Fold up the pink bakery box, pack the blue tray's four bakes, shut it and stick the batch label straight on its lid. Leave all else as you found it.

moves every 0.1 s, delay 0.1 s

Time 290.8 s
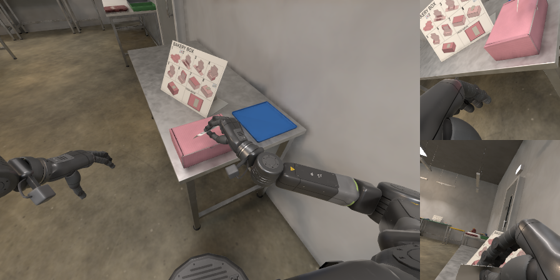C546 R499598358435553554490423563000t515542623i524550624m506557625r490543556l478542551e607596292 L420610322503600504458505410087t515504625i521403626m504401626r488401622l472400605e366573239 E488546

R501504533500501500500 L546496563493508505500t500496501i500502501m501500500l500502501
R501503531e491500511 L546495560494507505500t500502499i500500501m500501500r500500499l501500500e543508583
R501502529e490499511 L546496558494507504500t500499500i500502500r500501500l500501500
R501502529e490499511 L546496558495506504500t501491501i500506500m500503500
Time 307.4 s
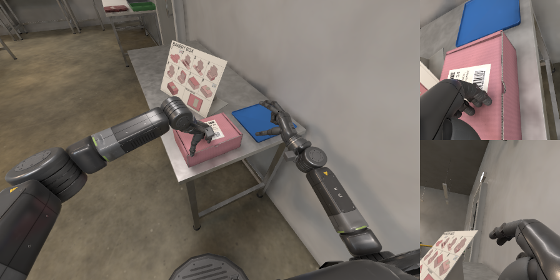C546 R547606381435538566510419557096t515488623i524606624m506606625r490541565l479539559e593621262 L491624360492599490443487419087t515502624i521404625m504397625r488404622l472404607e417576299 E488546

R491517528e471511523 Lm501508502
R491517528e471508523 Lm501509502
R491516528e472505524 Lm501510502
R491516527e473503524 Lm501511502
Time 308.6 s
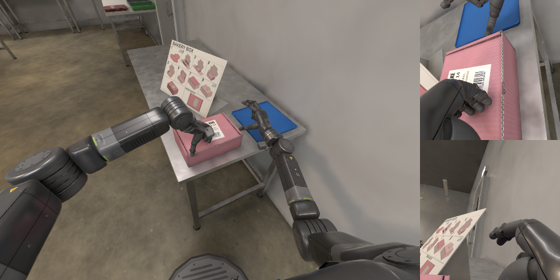C546 R536621401435538566510419557096t515488623i524606624m506606625r490541565l479539559e569625280 L491624359492599489443487419082t515502624i521404625m505407625r488404622l472404607e417576298 E488546

R491502498e495502499 Lm500507501
R496500499e498501500 Lm499506501
Lm499505501
Lm499504501
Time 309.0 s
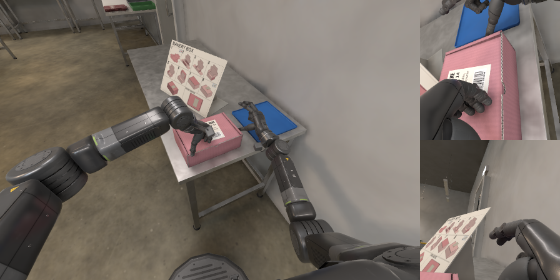C546 R534622401436539566510419557096t515488623i524606624m506606625r490541565l479539559e567625280 L491624359492599489443486419082t515502624i521404625m504408625r488404622l472404607e417576298 E488546

Lm500503501
hold
Lm500502501
R499498498 Lm500502502
R499498497 Lm500501502
hold
Lm500500501
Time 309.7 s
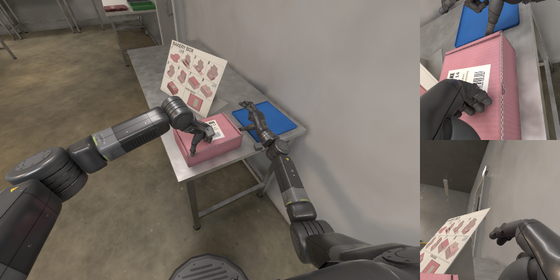C546 R534621400436539566510419557096t515488623i524606624m506606625r490541565l479539559e568625279 L491624359492599489443486419082t515502624i521404625m504407625r488404622l472404607e417576299 E488546

Lm500500501
Lm500499501
hold
L499506498m500498501
L502505500
L504504501m500497501
L505503501
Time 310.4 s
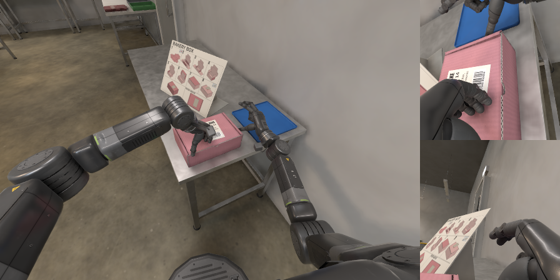C546 R534621400436539566510419557096t515488623i524606624m506606625r490541565l479539559e568625279 L492624360491599488443486419081t515502624i521404625m503409625r488404622l472404607e419576299 E488546

L505503501m501493501
L506503501m501491501
Rt501500500 L506503501m502489501e508496504
L506503501m502488501
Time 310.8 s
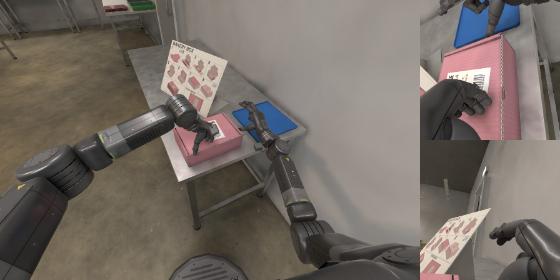C546 R534621400436539566510419557096t515488623i524606624m506606625r490541565l479539559e568625279 L494624361491599488443485419080t515502624i521404625m503410625r488404622l472404607e421575300 E488546

L505503501m502487500
L506503501m501486500
Lm501486500
Lm501487500
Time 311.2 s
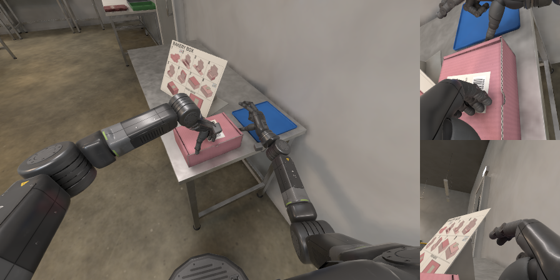C546 R534621400436539566510419557096t514488623i524606624m506606625r490541565l479539559e568625279 L496623362491599488443485419083t515502624i521404625m504405625r488404622l472404607e423574301 E488546

Rt502500500
hold
Lm500490500
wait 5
Rt502500499 Lm500492500
hold
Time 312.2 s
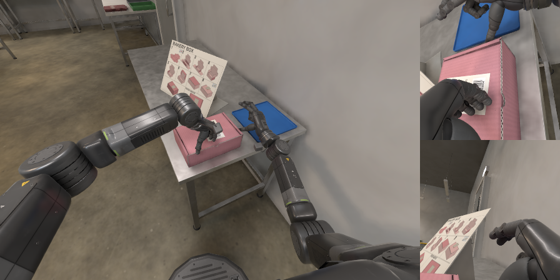C546 R534621400436539566510419557096t515488623i524606624m506606625r490541565l479539559e568625279 L496623362491599488443485419084t515502624i521404625m504403625r488404622l472404607e423574301 E488546

hold
Rt504500500 Lm500493500
Rt503501500
Rt503503501
Rt504503501 Lm500494500
Rt504503501
Rt506502500
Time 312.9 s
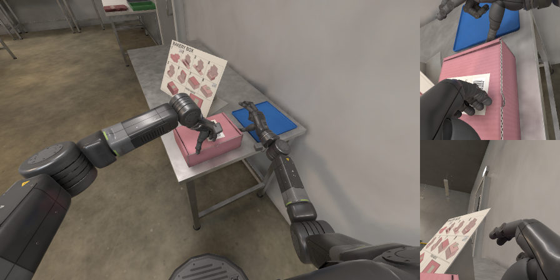C546 R534621400436539566510419557096t516490623i524606624m506606625r490541565l479539559e568625279 L496623362491599488443485419084t515502624i521404625m504403625r488404622l472404607e423574301 E488546

Rt503502500
Lm500495500
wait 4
Lm500496500
hold
hold
Lm500496501
hold
L499504499m500497501
L503504502
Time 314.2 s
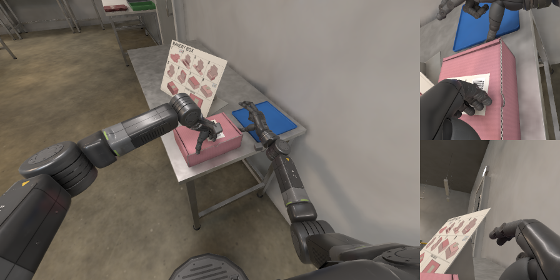C546 R534621400436539566510419557096t517492623i524606624m506606625r490541565l479539559e568625279 L496623362491599488443485419084t515502624i521404625m504403625r488404622l472404607e423574301 E488546

L509503505
Rt501501500 L513503507498499500500
L516503507499499500500m501493501
L515503507499498500500
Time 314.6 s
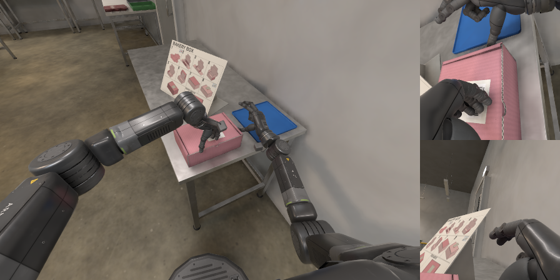C546 R534621400436539566510419557096t517493623i524606624m506606625r490541565l479539559e568625279 L500624364492599487444485419082t515502624i521404625m503407625r488404622l472404607e429574302 E488546

L515502507m501492501
L515502507499499500500m501491501e521494505
L515502507e519489505
L509503509499499500500m501491500e516486505
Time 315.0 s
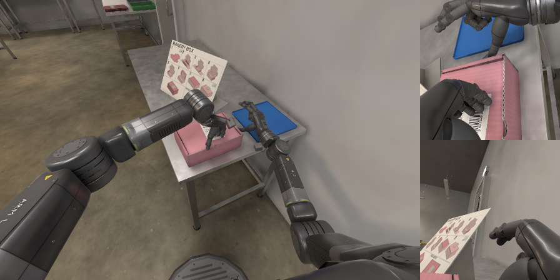C546 R534621400436539566510419557096t516493622i524606624m506606625r490541565l479539559e568625279 L506623367492599488445485418082t515502624i521404625m504406626r488404622l472404607e434573303 E488546

L502503512e514486505
L495503516m501491500e512490503
L491503518
L488504516
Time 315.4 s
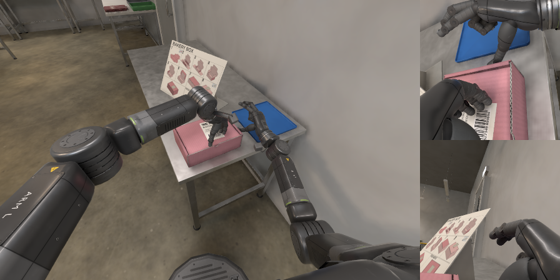C546 R534621400436538566510419557096t517493623i524606624m506606625r490541565l479539559e568625279 L507623372492599488446485417083t515502624i521404625m506404625r488404622l472404607e439567305 E488546

L486505512m498493500
L482506506m498494500
L478507501
L476507496m497498501
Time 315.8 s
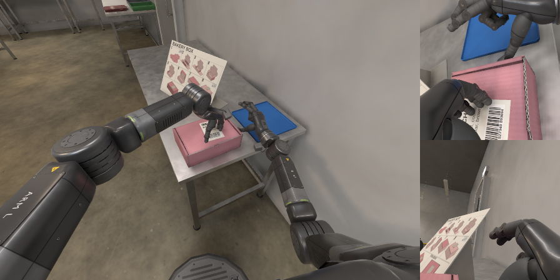C546 R533621400436538566510419557096t517493623i524606624m506606625r490541565l479539559e568625279 L502623376493599488445487418087t515502624i521404625m507397624r488404622l472404607e437568305 E488546

L476507493m497502501
L476507492m496506502
L476507491m496510502
L479506496m496513502
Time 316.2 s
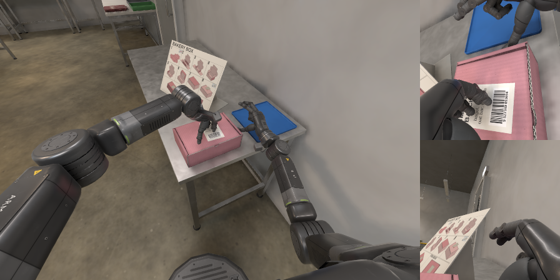C546 R534621400436539566510419557096t517493623i524606624m506606625r490541565l479539559e568625279 L495623374494599489445488418089t515502624i521404625m505392624r488404622l472404607e431568304 E488546

Rt500500501 L481506502m497515502
L485505509m498515502
L488505514m498511502
Rt500498499 L491504517m498507502
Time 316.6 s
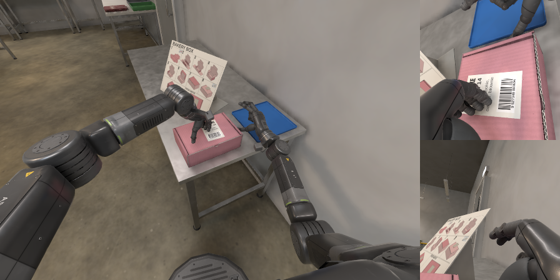C546 R534621400436539566510419557096t516493624i524606624m506606625r490541565l479539559e568625279 L490623376493599489445487417082t515502624i521404625m504406625r488404622l472404607e427569303 E488546

L492503517
L498503514m499497501
Rt502499499 L505503511i499499500m499493501
Rt502500500 L512504508m500490501
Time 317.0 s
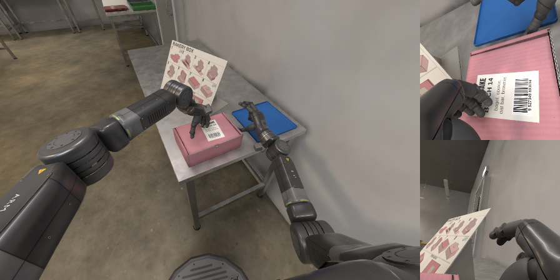C546 R534621400436539566510419557096t515492622i524606624m506606625r490541565l479539559e568625279 L490623383493599487446486417077t515502624i521407626m502414626r488404622l472404607e436568305 E488546

L515504506i499496500m500489501
Rt503500500 L517504505m501487500
L517504505m501486500
L517504505m502486500
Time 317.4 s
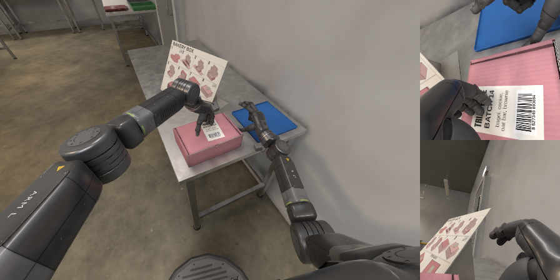C546 R534621400436539566510419557096t516492622i524606624m506606625r490541565l479539559e568625279 L495623386493599488446486417080t515502624i520403626m502411625r488404622l472404607e443567306 E488546

L516503504m502486500
L510499500i501500500m502487500
L503493496
L497487493
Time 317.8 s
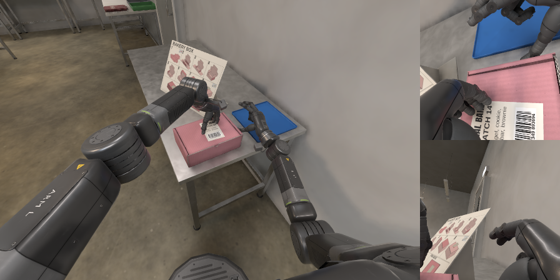C546 R534621400436539566510419557096t517492622i524606624m506606625r490541565l479539559e568625279 L500623387492599487446485417086t515502624i521403626m504400625r488404622l472404607e454565305 E488546

L495482493m501500500
L496485494m499507500
Lm499508500
Rt500500501 Lm499506500
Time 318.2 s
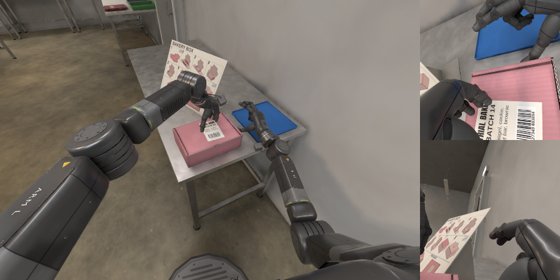C546 R534621400436539566510419557096t517492622i524606624m506606625r490541565l479539559e568625279 L499618385492599487446484417086t515502624i521404626m504400625r488404622l472404607e448563306 E488546

hold
hold
Rt498497500
Rt498496500
L499498498
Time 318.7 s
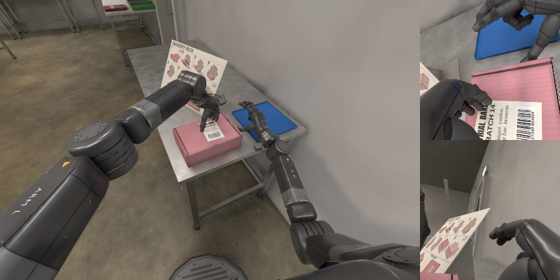C546 R534621400436539566510419557096t517490623i524606624m506606625r490541565l479539559e568625278 L499618385492599486446484417084t515502624i521404626m504403625r488404622l472404607e448563306 E488546

L498498498
hold
hold
hold
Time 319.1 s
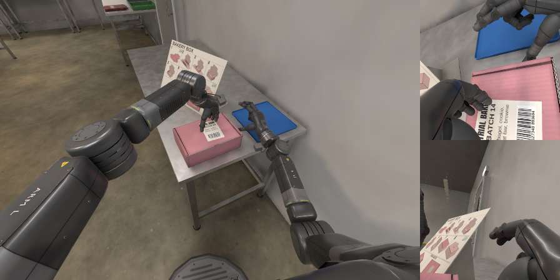C546 R534621400436539566510419557096t516488623i524606624m506606625r490541565l479539559e568625278 L499618385492599486446484417084t515502624i521404626m504403625r488404622l472404607e447563306 E488546

R508494497 L492490488501500500500e473495501
R516490495 L484481476t500502500i500499500m500499500r500498500l500497499
R523485491 L474476464502500499500t500507500i500494500m500493500r500492500l500493497
R522483487 L471477458503501498500t500509499i500492499m500490500r500490500l500492496
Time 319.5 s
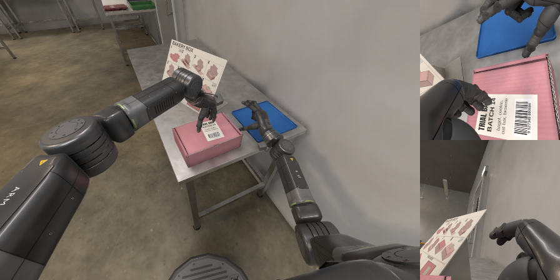C546 R539618398436539566510419557096t516488623i524606624m506606625r490541565l479539559e573625277 L494612377492599488446486417089t515505624i521401626m504402625r488401622l472401605e431561305 E488546

R524481482 L466480452503501498500t500507499i500493498
R524477478 L463482446504500498500
R524475474e534492478 L459484442504500497500e431497468
R523474473500500500500e534490477 L458484441504500496500
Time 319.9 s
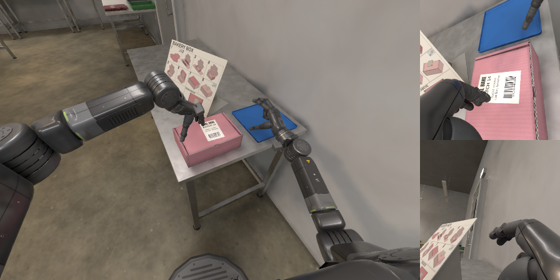C546 R547612392436539566510419557096t516488623i524606624m506606625r490541565l479539559e583623272 L482606361495600494445492417096t515512623i521398625m504394625r488394622l472396602e411561299 E488546

R523474473e533488477 L458484441504500496500
R522474474e533486478 L460485442504500497500
R515482481e522490484 L471489458502500498500
R507491491e510495493
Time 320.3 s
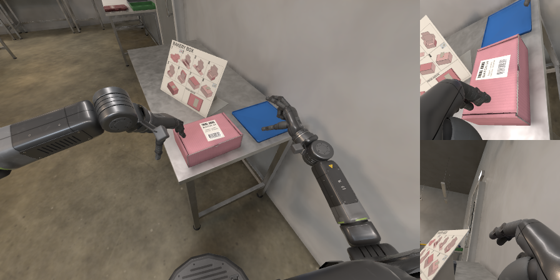C546 R557601382436539566510419557096t516488623i524606624m506606625r490541565l479539559e599618262 L466600339500600501445501416096t515512623i521398626m504394625r488394622l472396602e384560280 E488546

Re501500499 L497499496
L500500501
L500499500500500500500
hold
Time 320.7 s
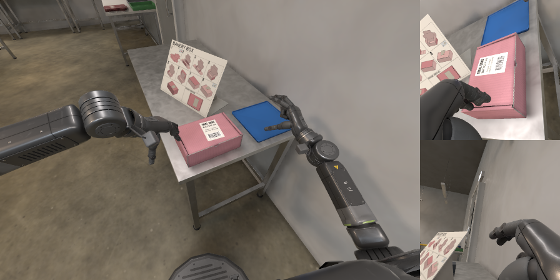C546 R557601381436539566510419558096t516488623i524606624m506606625r490541565l479539559e599617262 L465600337500600500445500416096t515512623i521398626m504394625r488394622l472396602e383559279 E488546

R499498498
hold
hold
L499500500
hold
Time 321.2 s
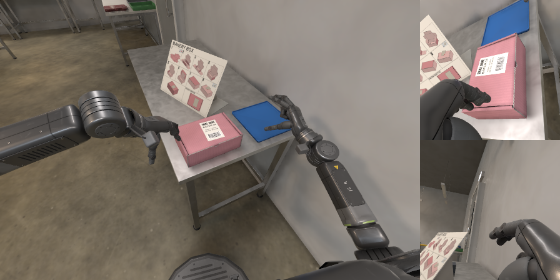C546 R557601381436539566510419557096t516488623i524606624m506606625r490541565l479539559e599617262 L465600337500600500445500416096t515512623i521398626m504394625r488394622l472396602e383559279 E488546

hold
hold
hold
hold
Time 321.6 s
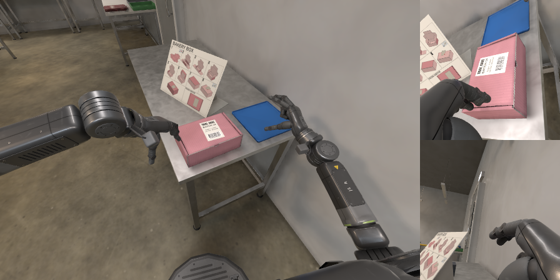C546 R557601381436539566510419557096t516488623i524606624m506606625r490541565l479539559e599617262 L465600337500600500445500416096t515512623i521398626m504394625r488394622l472396602e383559279 E488546

hold
hold
hold
hold
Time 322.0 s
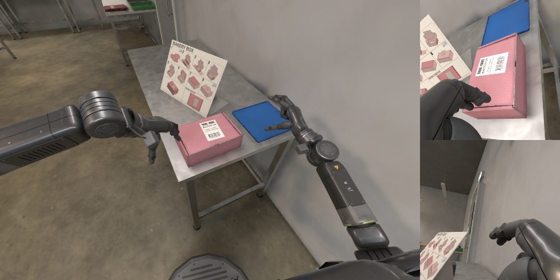C546 R557601381436539566510419557096t516488623i524606624m506606625r490541565l479539559e599617262 L465600337500600500445500416096t515512623i521398626m504394625r488394622l472396602e383559279 E488546

done
